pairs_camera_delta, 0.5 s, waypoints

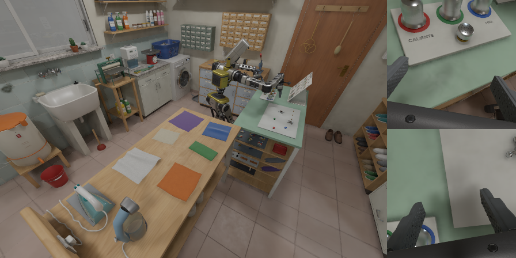R 955 -374 1775, 26 83 50, -46 56 -69, 74. L 867 -598 2104, 33 93 -15, -90 27 -34, 110. Base. Camera 1797, 1 -78 -63

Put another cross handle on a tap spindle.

R: position x=-17 y=+119 z=-81 rotation rx=-0.2 ry=-5.7 rz=-4.5 | base forward=+0 left=+0 turn_left=+0.0
